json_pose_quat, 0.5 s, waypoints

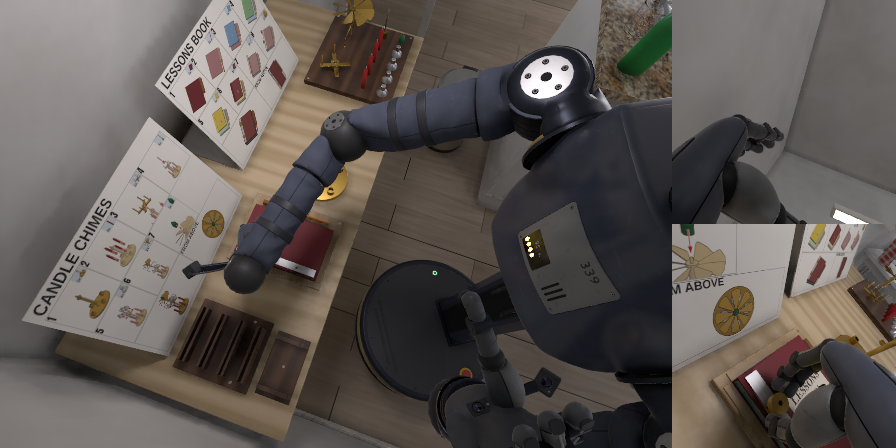R 554 -221 54, 0 0 -100, -13 -99 0, 24, tips 15 28 124, 24 66 125, 6 67 125, -10 41 57, -22 41 51. L 319 83 620, 16 -70 70, -3 -71 -70, 96, tips 15 12 123, 21 -106 124, 4 -106 125, -13 -107 122, -28 -104 102. Camera 462 65 898, -12 -35 -93, -98 20 6
{"right": {"position": [0.554, -0.221, 0.054], "rotation": [0.001, 0.998, -0.065, 0.001], "gripper": 0.024, "thumb": [0.015, 0.028, 0.124], "index": [0.024, 0.066, 0.125], "middle": [0.006, 0.067, 0.125], "ring": [-0.010, 0.041, 0.057], "little": [-0.022, 0.041, 0.051]}, "left": {"position": [0.319, 0.083, 0.620], "rotation": [0.016, -0.082, 0.380, -0.921], "gripper": 0.096, "thumb": [0.015, 0.012, 0.123], "index": [0.021, -0.106, 0.124], "middle": [0.004, -0.106, 0.125], "ring": [-0.013, -0.107, 0.122], "little": [-0.028, -0.104, 0.102]}}

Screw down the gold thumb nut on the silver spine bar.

{"right": {"position": [0.555, -0.221, 0.054], "rotation": [0.002, 0.882, 0.470, 0.001], "gripper": 0.031, "thumb": [0.015, 0.024, 0.124], "index": [0.023, 0.069, 0.125], "middle": [0.006, 0.070, 0.125], "ring": [-0.010, 0.040, 0.064], "little": [-0.021, 0.039, 0.057]}, "left": {"position": [0.319, 0.082, 0.620]}}
